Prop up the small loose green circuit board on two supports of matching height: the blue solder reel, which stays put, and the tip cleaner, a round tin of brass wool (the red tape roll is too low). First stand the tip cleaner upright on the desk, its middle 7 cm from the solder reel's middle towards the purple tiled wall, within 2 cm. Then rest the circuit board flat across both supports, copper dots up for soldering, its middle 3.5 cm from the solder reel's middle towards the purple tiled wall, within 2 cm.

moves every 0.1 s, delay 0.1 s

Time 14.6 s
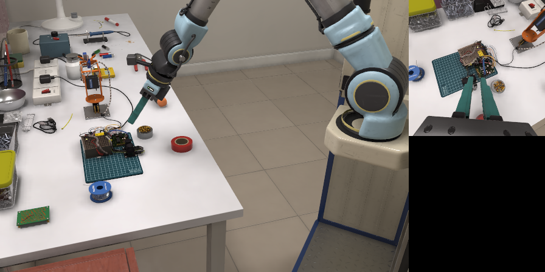C531 R452648521448585510519500598012e540524505

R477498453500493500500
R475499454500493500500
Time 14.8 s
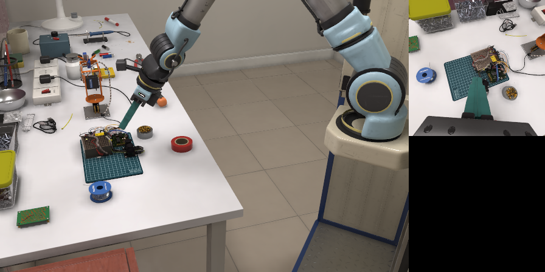C531 R446648511448585507513500599000e537524500

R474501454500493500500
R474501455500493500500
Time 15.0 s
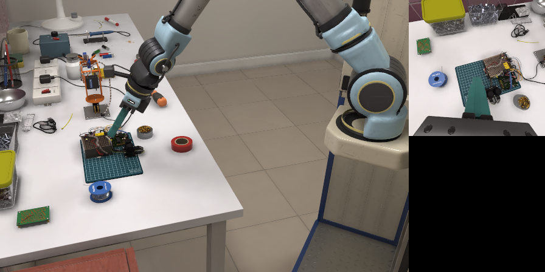C531 R439648498448585504507500600000e532527495

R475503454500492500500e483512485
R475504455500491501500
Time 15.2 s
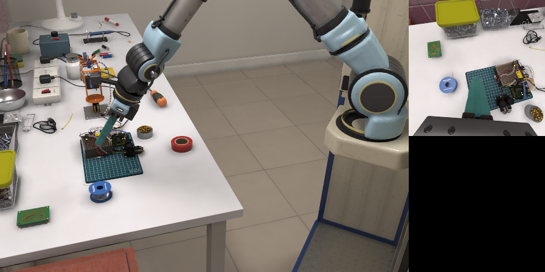C531 R434649491448585501503500600000e530529494

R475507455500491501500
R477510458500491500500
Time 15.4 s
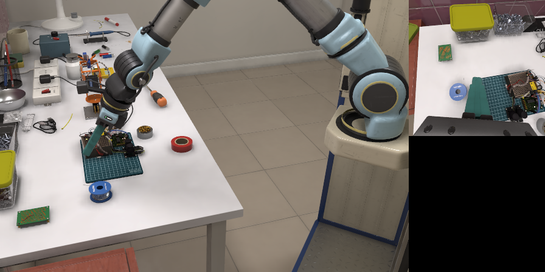C531 R427651479448585497494500600000e524534490

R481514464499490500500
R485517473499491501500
